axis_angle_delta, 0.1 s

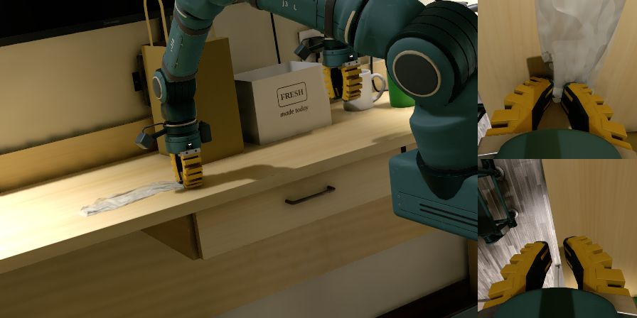R 560 -30 122, 0 0 -100, 100 0 0, 18. L 644 312 13, 5 0 -100, 99 -10 5, 12. Camera -754 952 444, 85 -46 -26, -50 -85 -14

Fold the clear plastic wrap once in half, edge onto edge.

right position: 0.0 0.0 0.0; rotation: -0.83 -0.51 -0.22 0.1; gripper: 1.6
left position: 0.0 0.0 -0.3; rotation: -0.80 -0.60 -0.04 0.1; gripper: 1.0
